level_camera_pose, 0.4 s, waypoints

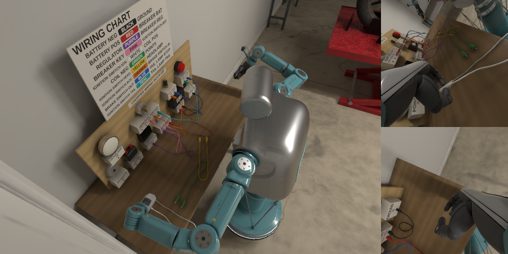R 228 960 1174, -78 41 -48, 17 87 47, 10, tips 17 29 107, 18 65 108, 7 43 74. L -267 1038 354, -26 96 7, -35 -3 -94, 0, tips 18 -35 106, 19 -56 107, 6 -45 63. Base. Camera 1927, -5 78 62, 100 6 0
R557740544422541452517587547010t500500500i500500500m500500500 L433760338474596507465497406000t500500500i500500500m500500500 B500500500

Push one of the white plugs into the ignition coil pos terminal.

Rt501500500m500500499 L421772344476597507472500404000t501492497i501507496m500501500
